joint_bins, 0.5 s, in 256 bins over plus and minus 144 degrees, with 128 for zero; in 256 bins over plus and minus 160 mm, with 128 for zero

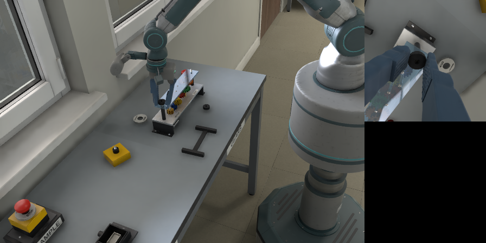R joints -43 43 92 -1 40 100, 486 426 131, 7 5 -100, 82 57 8, 25. Torso joints 170. Base. Camera -342 1108 858, 57 -55 -61, -73 -68 -8

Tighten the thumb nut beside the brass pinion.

128 129 127 124 132 179 0 128 128 128 128
